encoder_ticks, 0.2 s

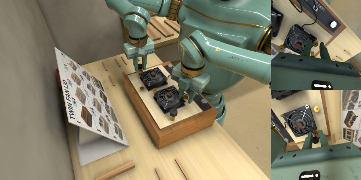R joints 123 36 -99 112 143 -106 41, 441 -130 178, 0 0 -100, 92 -40 -1, 24. L joints 116 32 -92 112 140 -110 -60, 434 102 165, 0 0 -100, -8 100 0, 28. Torso joints 269. Base. Camera 843 323 660, -44 -55 -71, -74 67 -6
3450,2454,925,3319,3672,840,2518,24,3371,2408,997,3321,3644,795,1365,28,269,0,0,2048

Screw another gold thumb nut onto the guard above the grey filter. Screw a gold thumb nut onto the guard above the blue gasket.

3392,2462,995,3327,3670,775,2258,24,3420,2404,941,3321,3643,853,1581,28,269,0,0,2048
